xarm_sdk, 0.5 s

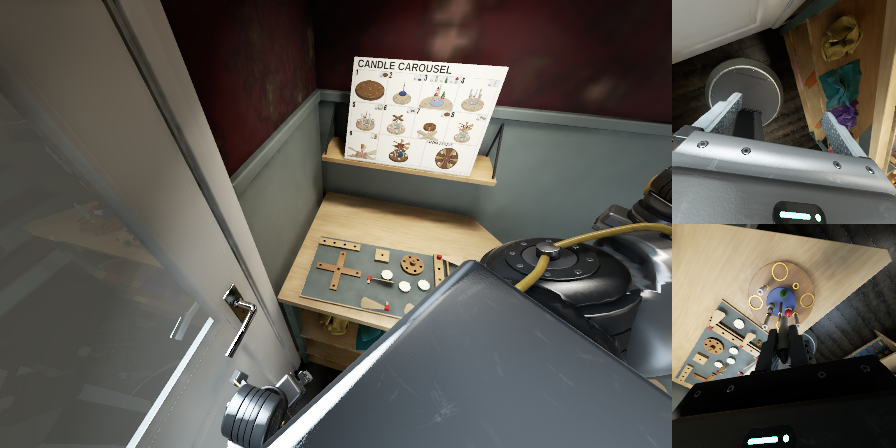R -5 -726 290, 1 1 -100, -100 -7 -1, 15. L 253 -18 60, 13 -22 -97, 7 -97 23, 110. Base. Head -38 47. Camera 113 -49 749, 54 -42 -73, -62 -79 0
right.set_servo_cartesian([-4.7, -725.8, 290.2, -179.7, 0.4, -85.8])
right.set_gripper_position(113)
left.set_servo_cartesian([252.6, -18.5, 60.2, 166.5, -6.4, 5.9])
left.set_gripper_position(850)
base.move(0.0, 0.0, 0.0)
head.move(-38.1, 46.6)

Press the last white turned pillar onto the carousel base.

right.set_servo_cartesian([-45.5, -749.6, 239.7, -179.9, 0.1, -85.8])
right.set_gripper_position(0)
left.set_servo_cartesian([252.7, -18.6, 59.7, 166.5, -6.4, 5.9])
base.move(-0.1, -0.1, 0.0)
